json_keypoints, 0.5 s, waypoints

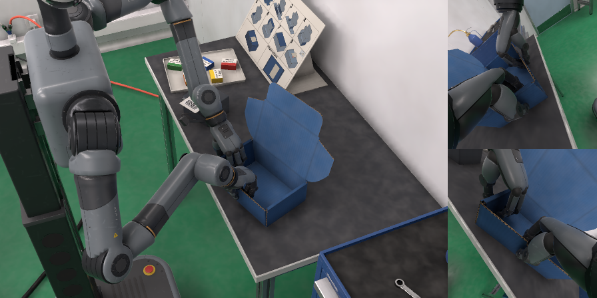R 421 -149 39, 0 0 -100, 91 40 0, 0, tips 17 39 123, 24 53 125, 6 53 125, -13 52 120. L 428 -24 41, 1 -1 -100, -34 94 -1, 17, tips 17 -33 122, 25 -67 124, 6 -68 123, -14 -67 121. Base. Camera 51 -1138 1271, 22 67 -70, 94 -33 -2
{"right": {"points": [420.6, -149.3, 159.3, 411.7, -153.2, 39.2, 430.0, -145.2, 39.3], "thumb": [16.9, 38.9, 123.2], "index": [24.0, 53.3, 124.7], "middle": [5.6, 53.1, 124.7], "ring": [-13.0, 52.0, 120.5]}, "left": {"points": [426.7, -22.9, 160.6, 421.6, -6.8, 40.4, 434.4, -41.8, 40.9], "thumb": [16.8, -33.2, 121.6], "index": [25.3, -66.5, 123.6], "middle": [5.6, -67.7, 123.4], "ring": [-14.4, -67.0, 120.7]}, "base": [0.0, 0.0, 0.000]}

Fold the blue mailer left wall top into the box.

{"right": {"points": [421.6, -149.1, 158.9, 412.4, -153.1, 38.9, 430.7, -145.1, 38.9], "thumb": [19.6, 57.7, 115.8], "index": [23.0, 40.4, 119.9], "middle": [5.6, 49.8, 123.3], "ring": [-13.1, 50.2, 119.3]}, "left": {"points": [427.1, -20.9, 160.6, 423.7, -10.8, 40.5, 431.5, -32.0, 40.7], "thumb": [18.3, -46.5, 117.7], "index": [24.3, -56.5, 121.0], "middle": [5.6, -64.6, 122.7], "ring": [-14.5, -65.9, 120.4]}}
